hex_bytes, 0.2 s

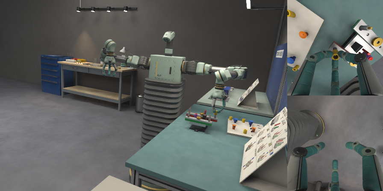R -268 244 1746, 0 100 0, -94 0 35, 63, tips 0 -39 147, 34 20 147, -34 20 147. L 520 385 1363, -1 100 -4, -76 -3 -65, 14, tips 0 17 146, 13 -7 145, -12 -7 145. Base. Camera 513, 2 23 97, 100 -7 0

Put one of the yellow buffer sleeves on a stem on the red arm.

8008008008008008008FD8008008008008008008008008007FC802840800800800FFF800800800800800800800800800800800800
